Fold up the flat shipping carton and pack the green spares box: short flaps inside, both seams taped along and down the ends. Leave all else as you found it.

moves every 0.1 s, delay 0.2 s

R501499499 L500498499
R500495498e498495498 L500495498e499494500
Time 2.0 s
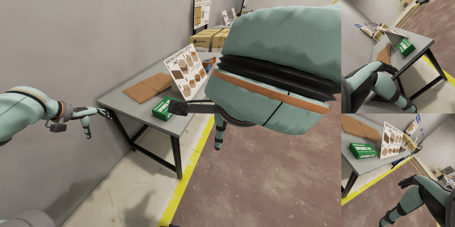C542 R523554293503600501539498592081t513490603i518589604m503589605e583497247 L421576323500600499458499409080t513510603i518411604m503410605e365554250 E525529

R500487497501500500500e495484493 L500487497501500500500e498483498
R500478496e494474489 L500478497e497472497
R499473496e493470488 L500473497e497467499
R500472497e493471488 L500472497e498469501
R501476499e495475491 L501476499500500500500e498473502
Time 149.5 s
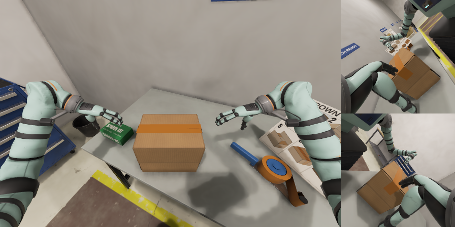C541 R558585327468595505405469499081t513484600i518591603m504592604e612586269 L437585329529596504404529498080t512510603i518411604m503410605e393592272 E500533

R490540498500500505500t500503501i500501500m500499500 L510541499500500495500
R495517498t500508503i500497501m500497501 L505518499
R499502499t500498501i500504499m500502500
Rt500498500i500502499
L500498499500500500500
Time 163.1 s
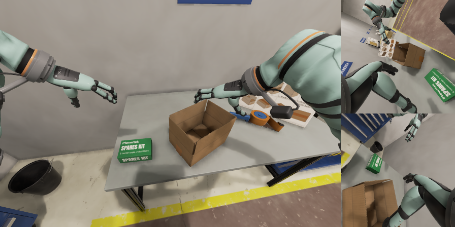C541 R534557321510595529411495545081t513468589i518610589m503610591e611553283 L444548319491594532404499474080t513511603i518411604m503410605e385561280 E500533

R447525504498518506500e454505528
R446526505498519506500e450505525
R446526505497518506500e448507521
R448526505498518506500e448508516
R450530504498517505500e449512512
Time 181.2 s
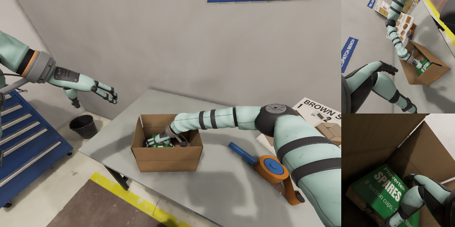C541 R488628332495600502400495495081t513471593i518610590m504609592e570552304 L444548319491594532403500474080t513510603i518411604m503410605e385561279 E500533

Ri500498502
Ri500497503
Ri500496503m500499500
Rt501500500i500496503
hold
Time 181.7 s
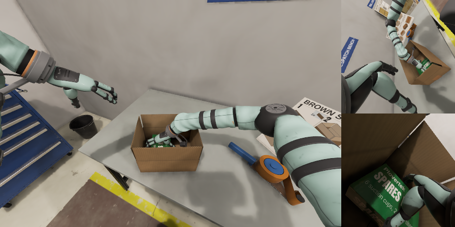C541 R488628332495600502400495495081t512473594i518609591m504606595e570552304 L444548319491594532403500474080t513510603i518411604m503410605e385561279 E500533

R501496499
R501486499
R501475499t500502501i500497502m500498502
R501468499t500507504i500491506m500492506
R500463499t500512507i500487508m500489508
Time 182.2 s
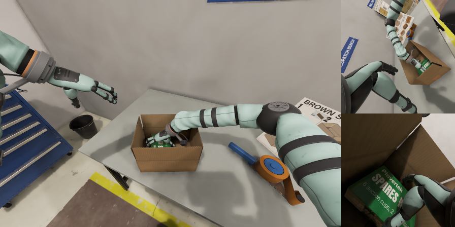C541 R488624332494600502400495496081t513473594i517605594m504605595e570550304 L444548319491594532403500474080t513510603i518411604m503410605e385561279 E500533

R501456499i500488507m500488507e504473497
R501449498i500495503m500495503e504470496
R501446498t500504503i500496503m500495503e503472495
R502446499t500504502m500497502e502473494
R502446499t499500500i500498501m500499500
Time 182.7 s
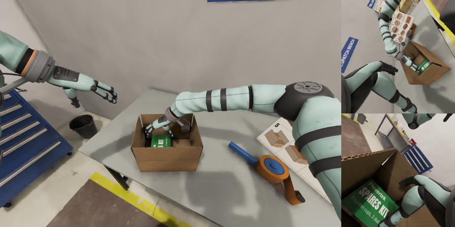C541 R488600331494600503400495496081t513485601i517592603m504593603e573536302 L444548319491594532403500474080t513510603i518411604m503410605e385560279 E500533

R502449498t500509501i500491503m500494501e503485495
R502469498t500502501i500499501m500499501e502495498
R501490499t500506502i500498501m500498501e499502501
Rt500498500i500504499m500501500
R501499499
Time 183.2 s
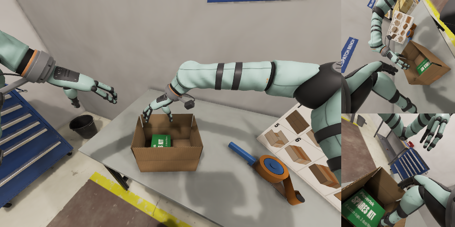C541 R488578332495600503400495495081t513491603i517586605m504589605e575525299 L444548319491594532403500474080t513510603i518411604m503410605e385561280 E500533

Rm500501500
hold
hold
R526501496t500507501i500497501m500497500 L502511501496503499500t500493501i500503501m501503500
R552503494500500499500t500513501i500492501m500492500 L503524504491506499500t500487501i500508501m501509500
R561504493t500515501i500488501m500488500e546505483 L505527505489508499500t500485501i500513501m500512500
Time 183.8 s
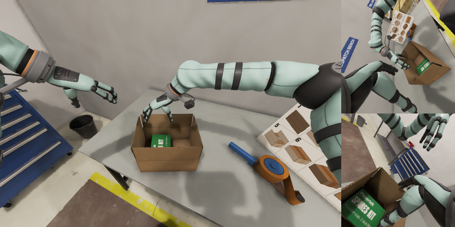C541 R488578331495600502400495495081t513490603i517589604m504590605e576525299 L444548319491594532403500474080t513510603i518411604m503410605e385561279 E500533

R561503493t500506500i500490500m500488500e544503478 L505527505489508499500t500494500i500513500m500512500
R561503492499500498500t500505500m500494500e542504475 L503528504490507499500t500495500i500504500m500505500
R561503490i500501499m500495500e540505472 L502528504490507499500i500504500m500505500
R558504490i500498500m500497500e536506471 L503528505490507499500t500495500i500502500m500501500
R554506492500499498500t500506500i500499500m500498500e530507473 L503528505491506499500t500490500i500506500m500503500
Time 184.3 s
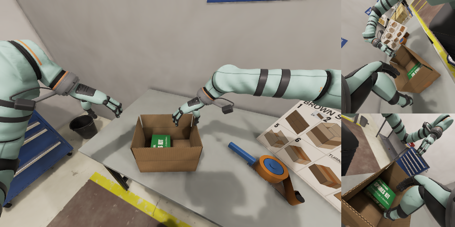C541 R519580328496600503400496496060t513503604i517575606m504576605e600527288 L445564321497599515401498488060t513497604i518425605m504423605e387571279 E500533

R540513494t499500500i500499500m500498500e519507482 L504532503493505499500t500499500i500501500m500501500
R523520496t500502500 L504537501496503500500t500502500m500502500
R509525498499500499500t500498500i500498500 L504541500e514534492
R499525499 L506540500e517536491
R490519499 L513530500
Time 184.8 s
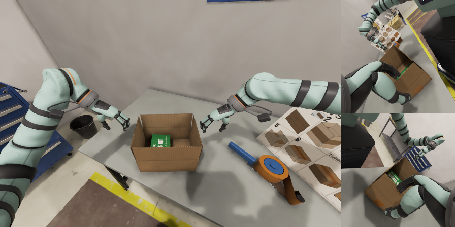C541 R543587325497600503400497495054t513507604i517575606m504573605e614530275 L447582323499600499400499498052t513491605i518428605m504426605e391582279 E500533

R482512498 L520518499
R476509498 L525511498
R473511497m500501500 L527510498
R475515498 L525513499m500497500e523515503
R478521499m500504500 L521518500m500496500
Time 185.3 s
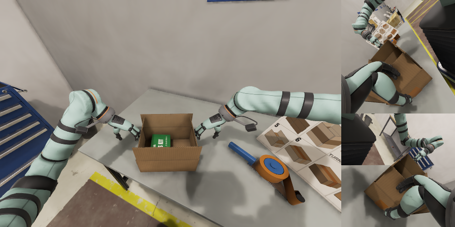C541 R537597325498600502400498495053t513506604i517573606m504570605e611534281 L456598323499600499400499498052t513494605i518427605m503430605e401595277 E500533

R485525499m500505500 L515523500m501495500
R491528499i501503500e491514510 L509528499
R497529500i501503500m500501500e494514507 L504529500500500500500i500497500
R501529500e496515505 L500527500i501498500
R504527499m499500500 L499522499
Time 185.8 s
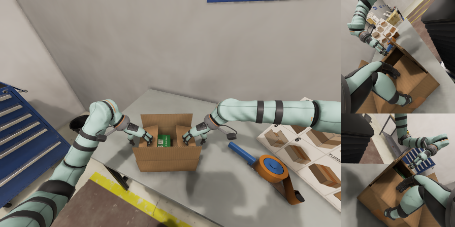C541 R526609325497600502400498495054t513506604i517572606m504574605e605540288 L466609324499600499400499498054t513494605i517428605m504426605e411604275 E500533

R506525499 L498517499m499499501
R510522499 L498514499i500501500
R514517500m500499501 L498513499e508508494
R516512501i500498500 L498512500m500503502
R516509502m500498501 L498512500m500504502
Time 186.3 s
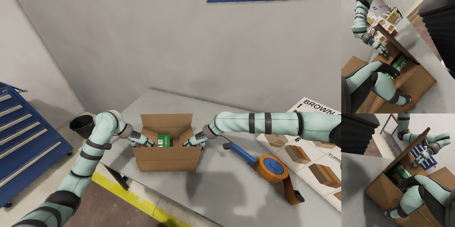C541 R529623325497600502400497495056t513506604i518575605m503575605e605548289 L466619324501600500400501498056t513494605i518426605m503424604e415610270 E500533

R510505502 Li500503501m500505502
R503501501t500496500i499501500m500501500 Li500504501m501507502
R493495500
R485489500 Li500505501m501508502
R486480500t500493500i500506500m501506500 Lm501509502
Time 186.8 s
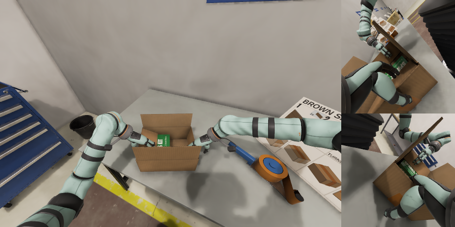C541 R534627326497600502400497495057t513505605i518575605m503575606e607551287 L466620324503600500400503498057t513494605i518425605m503423605e416612269 E500533

R492471500t500488499i500510500m501512499e498480501
R496462500t500488499i500511499m501515499 Li500505500m500510502
R497454500i500509498m500513499
R496449501i500503499m500504500 Lm501510501
R494447501m500498500 Lm501510501
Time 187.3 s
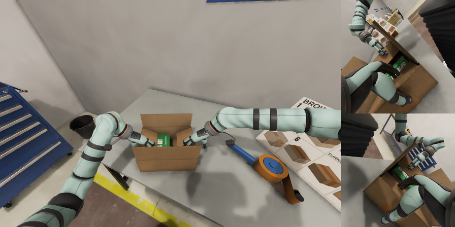C541 R529614325498600502400498495081t513493604i517587605m504588605e605543288 L467620324504600500400504499056t513494605i518426606m503424605e416612269 E500533

R493447501i500499500m500496500e498472495 Li500504500m501511501
R494451500
R496469499
Lm501512501
hold
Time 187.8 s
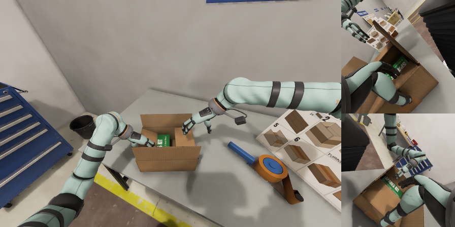C541 R527586325498600503400498495081t513489603i517589604m504591605e605529285 L467620324503600500400503499055t513494605i518427605m503425605e416612269 E500533

Lm501513501
hold
hold
R497499501 Lm501513501
R496499502 Lm501514501
R496499501
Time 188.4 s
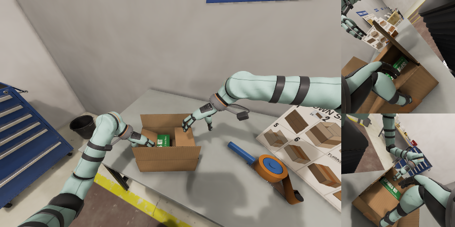C541 R527584325498600502400498495081t513489603i517589604m504590605e605528285 L467620324503600500400503498055t513494605i518427605m503425605e416612269 E500533

Li499503501
Lm500515500
hold
R497499502
R483499516 Li500503500m501516500
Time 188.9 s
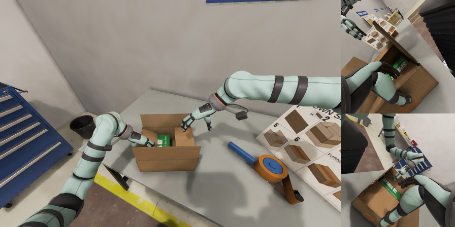C541 R526584326498600502400498495081t513489603i517589604m504590605e604528285 L467620324504600500400504499055t513494605i517428606m503425606e416612269 E500533

R465498533 Lm501516499
R457496542
R457495543e452514529
R457496542e449521526 Li500502500m501516499
R457498542e444527522
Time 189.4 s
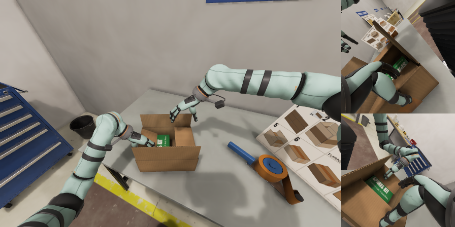C541 R512583340498600501400498495081t513489603i517589604m504590605e591531295 L467620324504600500400504499054t513494605i517428606m503426605e416612269 E500533

R459500540e439528517 Li500502500
R462503536502501500500e435525510
R473513523e452521504 Li501501500m501517499
R486522507
R495519494 L495510500
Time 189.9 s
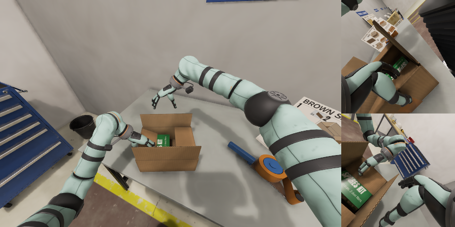C541 R492584360498600501400498495081t513489603i517589604m504590605e558544305 L467620324503600500400503499054t513494605i518428605m504426605e416612269 E500533

R500511484
R501507479500500500500 Li500499500
R499507476
R499510475 Li499498500m500514500
R499515476i502499501 Lm500513501
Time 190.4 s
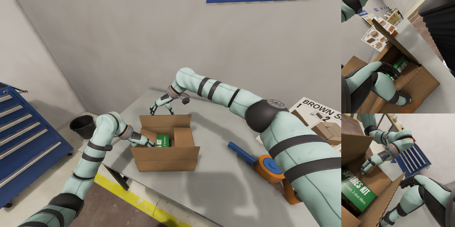C541 R490592354498600503400498496081t513489603i517590604m504590605e561549305 L467620324503600500400503499053t513495605i518429605m504429604e416612269 E500533

R499521479t500502500i503500500m500499500e513507498
R499525482t501506502i503496502m500497501 Li500499500
R498526488t501511503i503492503m500496501 Lm500512501
R498526494t501507502
R498526497t501503501i501495502m500499500 Lm500512502
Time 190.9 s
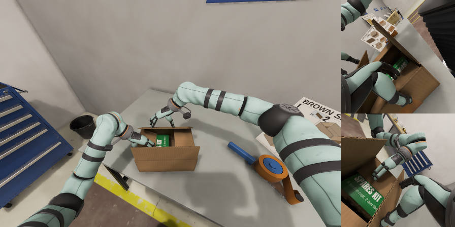C541 R491601343497600503400497496081t512491604i516591603m504589605e572552304 L467620324503600500400503499054t513495605i517427605m504428604e416612269 E500533

R498526497t501500500i500497501m500501500 L494509500t500501500i500499500m501510502
R499519499t500499500i500499500 L487497500t500507500i500493500m501503503
R499510500t500498500i500501500 L479481499t500512500i500488500m501496504
Rm500502501 L478464499t500515499i500489500m501492502
Rt500498499i500503499 L483455499499500503500i500493499m500489500e473468520
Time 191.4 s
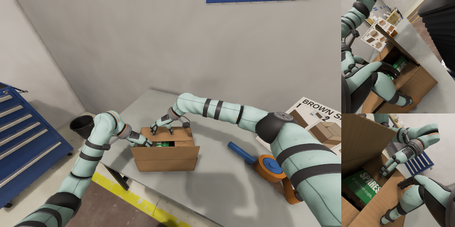C541 R490610342496600503400496495080t513493604i518585606m504587605e572559304 L464618324501600500400501498061t513498605i518423605m504425607e414611270 E500533

L490449499499500502500i500495499m500488499e478463522
Ri500503499 L497444498m499492497e481459523
L507452491e489466519
L519465482e498477515
Rt500499500 L532479473m500499499e506489512
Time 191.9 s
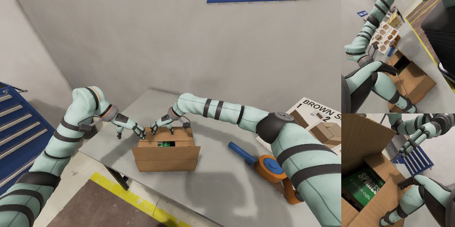C541 R490610341496600503400496495081t513491603i518587605m504585604e573559303 L459591322498600500400498498080t513510603i518412605m504412607e401593280 E500533

L541491465e514499511
L542498464e519505509
L539503469e521507508
L526513482e517514500
L511522496e512523491
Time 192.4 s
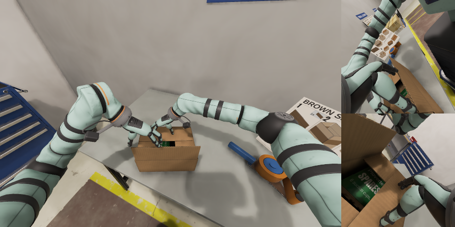C541 R490610341496600503400496495081t513491604i518588605m504586604e573559303 L478584306498600500400498498080t513511603i518412605m503410606e405587287 E500533

L502519510
L500510520
L500506524
L500508525
L498514526e512510498
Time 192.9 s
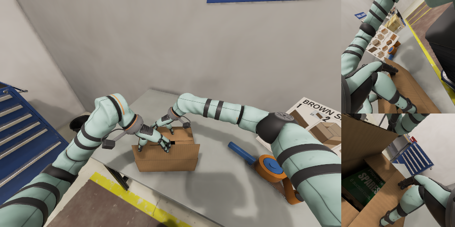C541 R491610342496600503400496495081t513491604i518588605m504586604e573559304 L483592309499600499400499499080t513511603i518412605m505411606e412594286 E500533

L497519525
L498524521m497500500
L498528515m496501500
L499528509m496502500
L499528504m496503501e510519486
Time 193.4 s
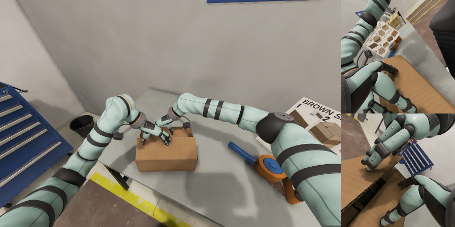C541 R490610342496600503400496495081t513491604i518588605m504586604e573559304 L483601321500600499400500499080t513511603i518412605m505409605e417599284 E500533

L499520501
Lm499504501
Lm500504501
hold
Lm501505502
hold
Lm502505502
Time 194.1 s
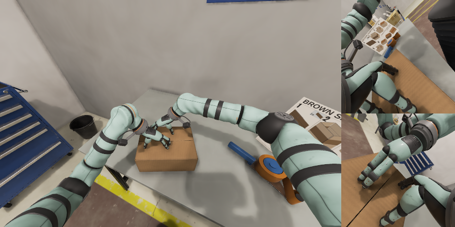C541 R490610342496600503400496495081t513491604i518588605m504586604e573559304 L483610322500600499400500498080t513511603i518412605m502409605e420606279 E500533

R501508501 L499501500m502506502
R505496506 L499490496
R511479512 L498476490
R514464515 L499466486
R514457514 L500462484500499501500m501503500e489476515
R510452512t499499500i500501500m500501500 L500456484e491471518
R506449511499500501500t499500500i500499500m500499500 L499451484t500494502i500502501m500499499e489464520
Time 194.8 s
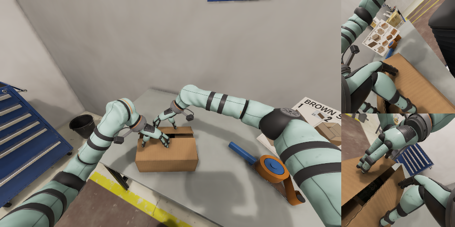C541 R495601345497600502400497495081t513491604i518588604m504589605e575554302 L483601318499600499400499498080t513511603i518412605m504413606e416599282 E500533

R506457510492504505500t500495497i500505497m500505497 L494457488501499500500t500488501i500508501m499503499e488467515
R508469509485508509500t500489495i500511494m500511494 L489469495502498500500t500484501i500512501m499509499
R510480507479511512500t501485491i500515491m500514491e496512501 L485479499503498501500i500511500m500511500
R513488505475513515500t499484489i500516489m500513490e498526501 L482484502505497501500t500499500i500499500m500501500
R513492504474514516500t499489491i500513491m500511492e500531500 L481487503505497501500t500489500i500508500m500505500
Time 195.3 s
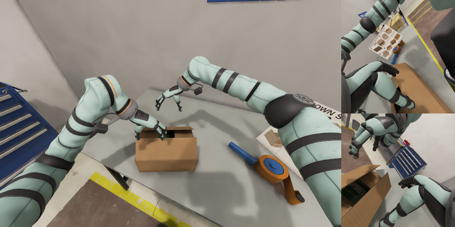C541 R499578351490599491401490502081t513486602i518592602m504593603e572544303 L480580312498600502400498496069t513500605i518420606m503418605e410583290 E500533

R513492503474514516500t500493493i500508494m500509494e501531498 L481488502505497501500t500499500i500503500
R512492502474514516500e502531497 L481489502505496501500i500502500
R512492501473514516500e503532494 L481489502505496501500t500501500m500501500
R512493501473514516500e504534492 L482490502505497501500t500502500i500500499m500501500
R512494501474514516500i500500499e505536490 L482489502505497501500
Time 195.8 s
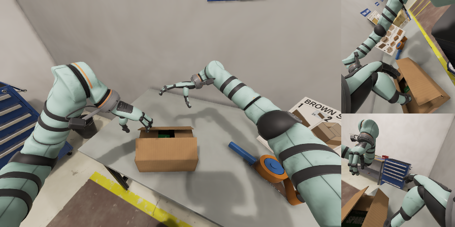C541 R504572352455577454412471537081t513470590i518610591m504610592e574559302 L469572314496599511401497489053t513492605i518427606m503426605e401578288 E500533

R512494500473514516500e504539486 L481488502505497501500
R513494500473515517500e506539484 L481488503505497501500
R512493499474515517500e511535482 L481489502505496501500
R512493498473514517500 L481489502505496501500
R512492498473514517500 L482488502505497501500
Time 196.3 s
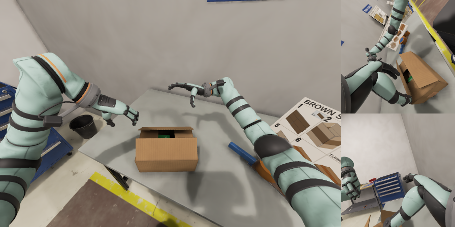C541 R509566353424530443436476573081t513469589i518610590m504611591e578579296 L458566317494598521401498483054t513494605i518427605m503427605e394575284 E500533

R511492498474514517500 L482488502505497501500
R511492498474514517500 L482489502505496501500
R510493498474514516500 L482490502505496501500e494499494
R506495498482509511500 L488493501e498501498
R503497499494504505500 L496497500
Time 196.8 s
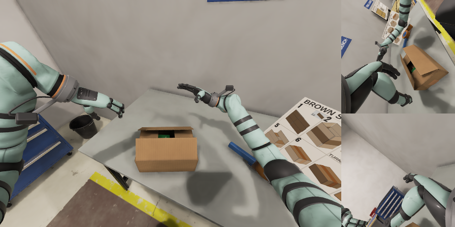C541 R515560353409479464463502593081t513469589i518610589m504611591e588594284 L447561319491595530403499476054t513494605i518427605m503427605e388572279 E500533

hold
hold
hold
L500498498
R501499497
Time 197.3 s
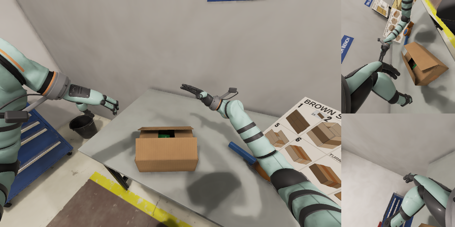C541 R516558353409465476470514594081t513469589i518610589m504611591e591597280 L444559319490594532403499474054t513494605i518427605m503427605e387572278 E500533

R502498497
hold
R501498498
hold
hold
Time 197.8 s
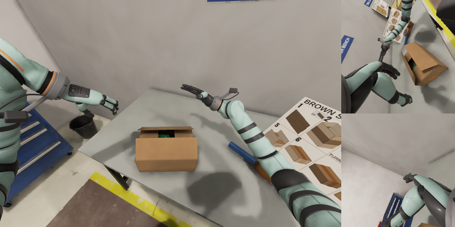C541 R517558353409465476470514594081t513469589i518610589m504611591e591597279 L444559319490594532403499474054t513494605i518427605m503427605e387571278 E500533

hold
Rt507504503i500501500
Rt533526509i502504498m500504500
Rt553555502i503505497m500510499
Rt549581485i504507495m500514497
Rt516590468i503505495m500512496
Rt486572468i502505495m500506498
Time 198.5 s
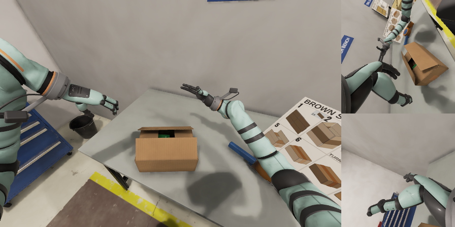C541 R517558353409465476470514594081t555501597i520614587m504618590e592597279 L444559319490594532403499474054t513494605i518427605m503427605e387572278 E500533

Rt476540482
Rt484514495i500498502m500498501
Rt494503501i499482511m500488508
Rt500498502i498462512m500467513
Rt502497503i498458505m500454507
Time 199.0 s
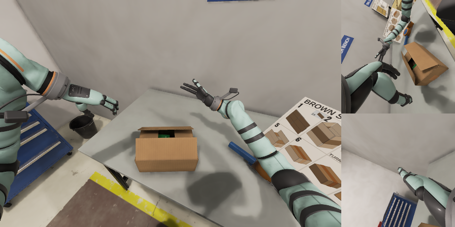C541 R517558353409465476470513594025t552584563i522618584m504626589e592597279 L444559319490594532403499474054t513494605i518427605m503427605e387572278 E500533

Rt500498503i498467497m500458498
Rt497501501m500476495
Rt501499500i500493496m500491497
Rt501499500i500497498m500496498
hold
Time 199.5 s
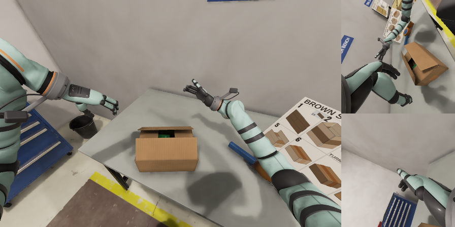C541 R517558353409465476470513594000t552582567i519570590m504573595e592597279 L444559319490594532403499474054t513494605i518427605m503427605e387572278 E500533

Rt501499501 B499496497
B495486490
B491474482
B488463475
B484454468
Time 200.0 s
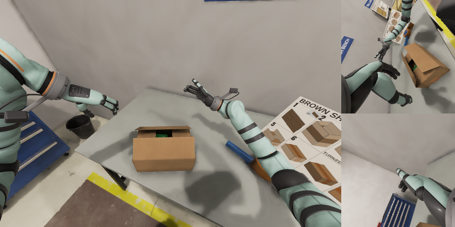C541 R518558352409466476470514594000t554581567i519568588m504571593e592597279 L445559319491594531403499474054t513494605i518427605m503427605e388571277 E500533

L505497498 B481447463
B480443460
B480443459
B480444460
B482449464
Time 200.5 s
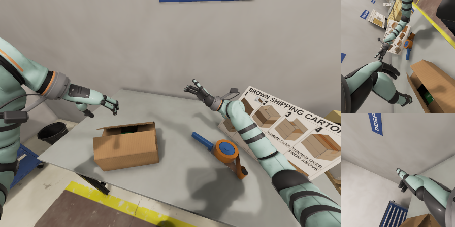C541 R517558353409465476470513594000t554581567i519568588m504571593e587597281 L444559319490594532403498474054t513494605i518427605m503427605e382571277 E500533

B485456469
B488465475
B491476483
B496488492
hold
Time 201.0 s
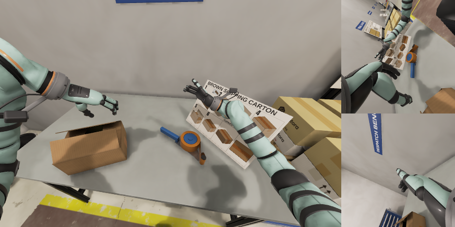C541 R516558353410465476470513594000t554581567i519568588m504571593e588597281 L443558319489594532403498474054t513494605i518427605m503427605e383572278 E500533

hold
hold
hold
hold
hold
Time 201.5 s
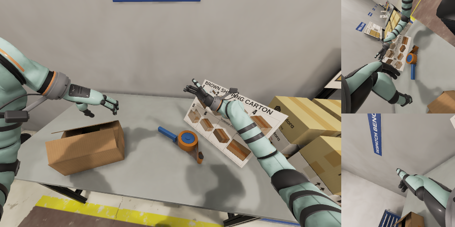C541 R517558353409465476470514594000t554581567i519568588m504571593e592597279 L444559319490594532403499474054t513494605i518427605m503427605e388571278 E500533

hold
hold
L514512514501494500500
L530526527502487501500
L537530530502485502500e537526520
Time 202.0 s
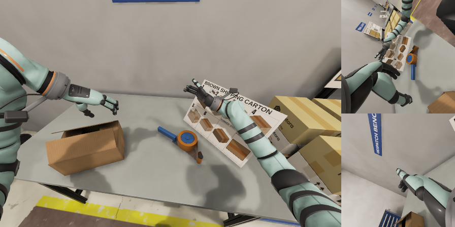C541 R517558353409465476470513594000t554581567i519568588m504571593e592597279 L445560320490594532404499473054t513494605i518427605m503427605e387571278 E500533

L537530529502486501500e541528517
L536530529503486501500e543528513
L535531530503485501500
L535532529503485501500
L534533527503487501500
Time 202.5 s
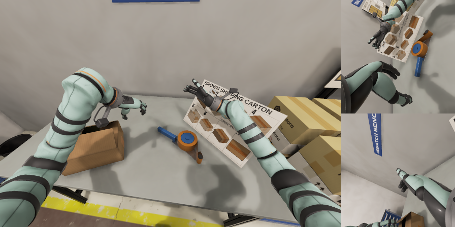C541 R517558353409465476470514594000t554581567i519568588m504571593e591597279 L463577337479593529415497447054t513494605i518427605m503427605e406584288 E500533

L532537525503488501500
L529540523503488501500
L526542521503489500500
L524544520503490500500
L522546519503491500500
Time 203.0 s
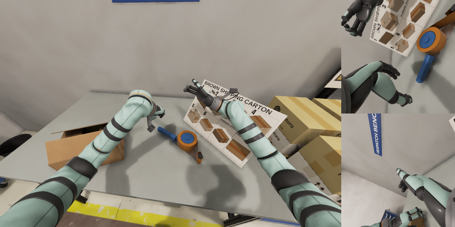C541 R517558353409465476470513594000t554581567i519568588m504571593e591597279 L480598352470592525431497428054t513494605i518427605m503427605e426594289 E500533

L520544517503492500500
L512527509502495500500
hold
hold
hold
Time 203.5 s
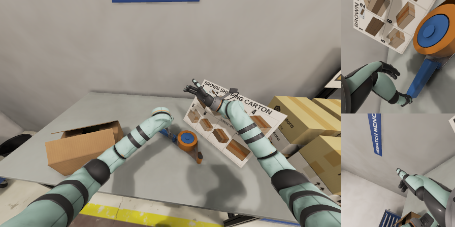C541 R517558353409465476470513594000t554581567i519568588m504571593e591597279 L490618360465591523442499419054t513494605i518427605m503427605e436598288 E500533

L499499499
hold
L496507502
L491522506
L486532508
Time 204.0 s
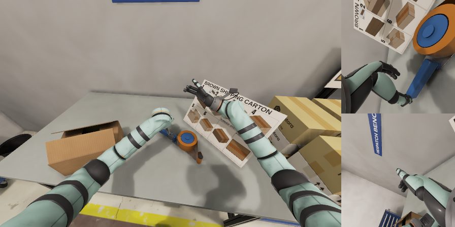C541 R517558353409465476470513594000t554581567i519568588m504571593e591597279 L490619361466591524441499419054t513494605i518427605m503427605e436598288 E500533

L484533508
L487525505500499500500
L494510501
L498500499
hold
